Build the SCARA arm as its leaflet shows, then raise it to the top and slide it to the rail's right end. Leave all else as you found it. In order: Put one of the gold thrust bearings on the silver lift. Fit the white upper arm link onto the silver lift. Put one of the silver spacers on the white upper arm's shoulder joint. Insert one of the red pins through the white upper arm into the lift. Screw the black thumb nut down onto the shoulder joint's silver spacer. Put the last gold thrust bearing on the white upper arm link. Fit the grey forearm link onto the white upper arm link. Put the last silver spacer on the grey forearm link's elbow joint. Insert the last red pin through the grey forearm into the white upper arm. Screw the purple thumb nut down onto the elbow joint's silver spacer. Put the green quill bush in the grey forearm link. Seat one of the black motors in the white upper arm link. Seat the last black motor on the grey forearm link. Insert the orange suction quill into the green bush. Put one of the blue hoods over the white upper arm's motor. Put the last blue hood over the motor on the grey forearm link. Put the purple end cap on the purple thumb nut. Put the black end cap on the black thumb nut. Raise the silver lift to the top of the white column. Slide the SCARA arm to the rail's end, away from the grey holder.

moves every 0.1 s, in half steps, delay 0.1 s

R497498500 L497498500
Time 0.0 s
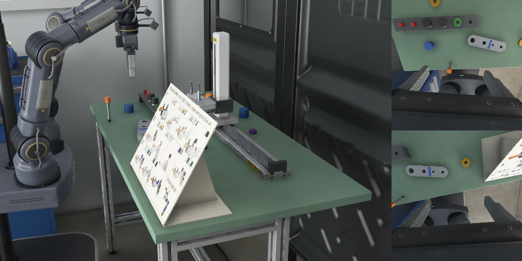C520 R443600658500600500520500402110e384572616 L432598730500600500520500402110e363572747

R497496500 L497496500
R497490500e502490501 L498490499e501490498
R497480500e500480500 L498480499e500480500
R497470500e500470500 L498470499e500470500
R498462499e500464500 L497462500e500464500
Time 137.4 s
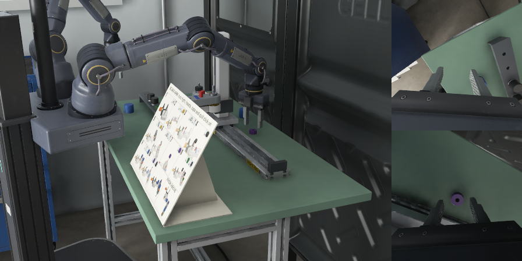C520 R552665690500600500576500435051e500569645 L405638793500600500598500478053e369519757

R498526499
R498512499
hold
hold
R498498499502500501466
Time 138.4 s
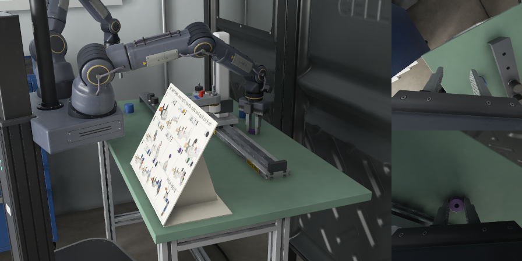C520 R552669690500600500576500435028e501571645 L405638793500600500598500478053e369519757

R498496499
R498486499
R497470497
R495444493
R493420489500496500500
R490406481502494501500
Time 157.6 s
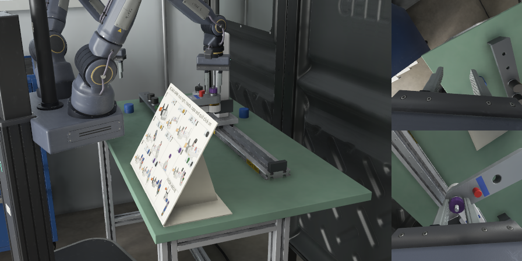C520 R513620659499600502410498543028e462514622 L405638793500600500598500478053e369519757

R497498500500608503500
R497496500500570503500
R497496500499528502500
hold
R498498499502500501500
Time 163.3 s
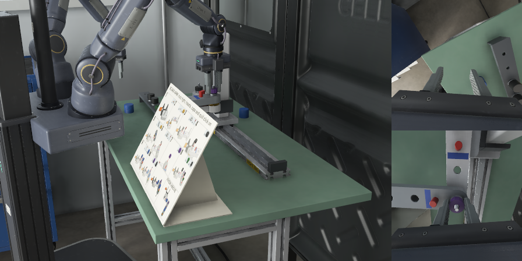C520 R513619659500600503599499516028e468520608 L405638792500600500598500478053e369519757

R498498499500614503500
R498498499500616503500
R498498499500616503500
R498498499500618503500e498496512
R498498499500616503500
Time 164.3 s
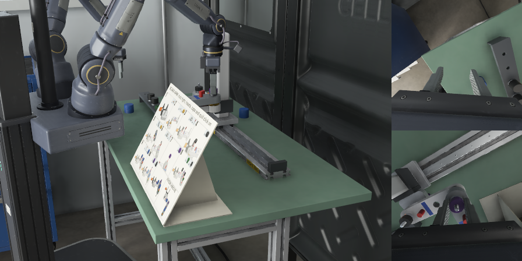C520 R513619659500600501476501403028e464516616 L405638793500600500598500478053e369519757

R497498500500616503500
R497498500500618503500
R497498500500616503500
R498498499500614503500e496498507
R498498499502616501500
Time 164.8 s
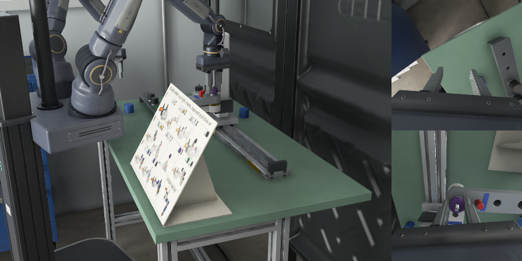C520 R513619659499600501404500472028e463514620 L405638792500600500598500478053e370519757

R497498500502616501500
R497498500500616503500
R498498499500614503500
R498498499500590503500
R498498499500546500500
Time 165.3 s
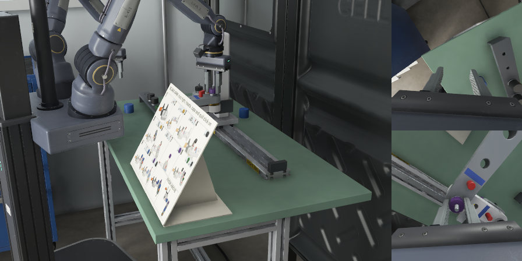C520 R513620659499600502427498568028e461513624 L405638793500600500598500478053e369519757

R498498499500514500500
hold
hold
R498498499500498500514
R498498499500500500509
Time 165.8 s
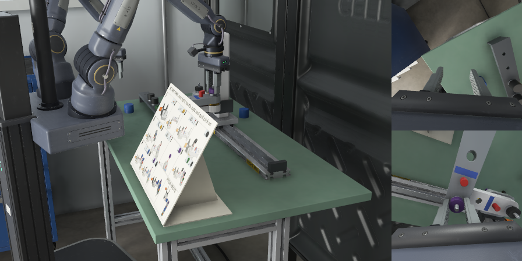C520 R513620659499600502435498576028e461513624 L405638793500600500598500478053e369519757

hold
hold
R498498499501474498500
R498498499501430498500
R498498499501398498500
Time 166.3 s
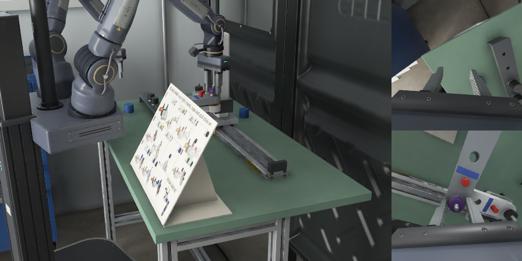C520 R513619659499600502414498552037e461513623 L405638793500600500598500478053e369519757

R498498499500386497500
R498500499500386497500
R498500499500386497500
R498498499501386498500e511508478
R497498497501384498500
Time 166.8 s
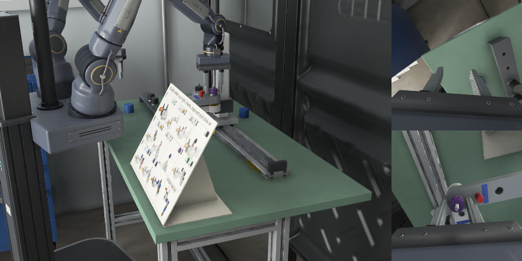C520 R513619659499600501407500462037e463515619 L405638793500600500598500478053e369519757

R500498497501384498500
R498500499501386496500
R498500499501386496500
R498498499500386497500
R498498499500384497500
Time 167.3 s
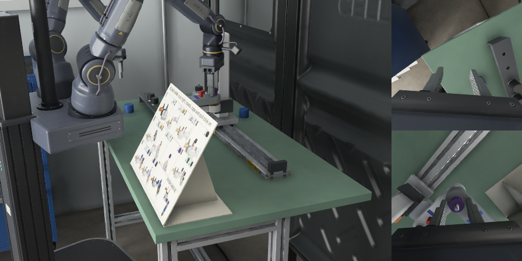C520 R513619659500600502496502400037e464516615 L405638792500600500598500478053e369519757

R498500499501382498500
R498500499501384498500
R498498499500384497500
R497498500500386497500e510510482
R498498499500384497500
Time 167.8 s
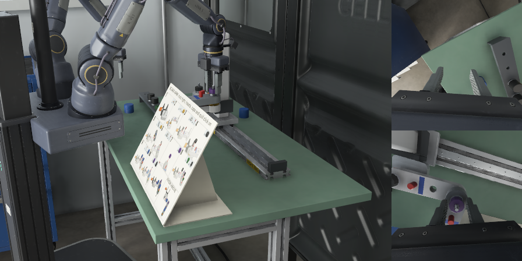C520 R513619659500600502578501438037e466518611 L405638793500600500598500478053e369519757

R498500499500384497500
R498500499500384497500
R498500499500384497500
R498498499501386498500
R498498499501410498500
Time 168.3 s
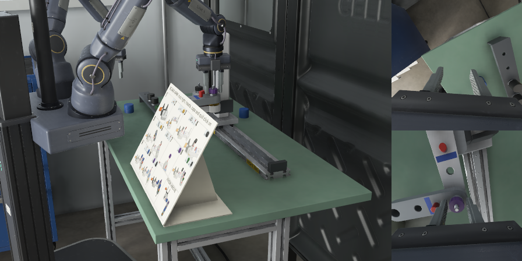C520 R513619659500600502593499536037e468521607 L405638793500600500598500478053e369519757

R498498499501452498500
hold
hold
R498498499500500500479
hold
hold
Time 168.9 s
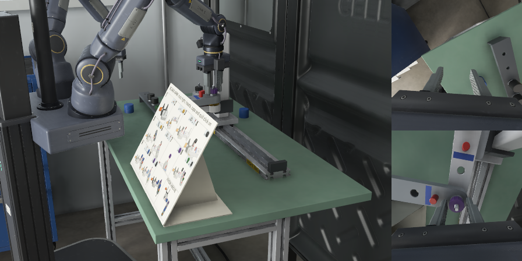C520 R513619659500600503583499556037e468521606 L405638792500600500598500478053e369519757

hold
hold
hold
R497500500500526500500
R497500500500570500500e498498506
R497500500499602502500
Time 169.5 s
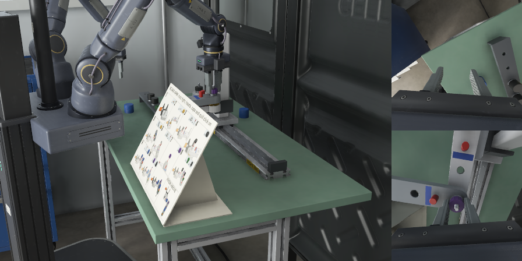C520 R513619659500600503590499544028e468521607 L405638792500600500598500478053e369519757

R498500499500612503500
R498500499500618503500
R498500499499614502500
R498498499499614502500
R498500499500616503500
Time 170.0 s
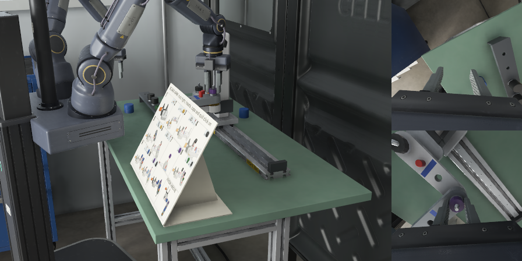C520 R513619659500600502585501447028e466518611 L405638792500600500598500478053e369519757

R498500499500616503500
R498498499500614503500
R498498499499618504500
R498498499500618503500e500496513
R498498499500618503500
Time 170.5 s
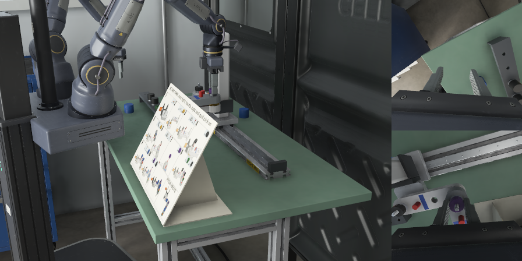C520 R513619659500600502496502400028e464516615 L405638793500600500598500478053e369519757

R498498499500616503500
R498498499500616503500
R497498500500614503500
R497498500500614503500
R497498500500616503500
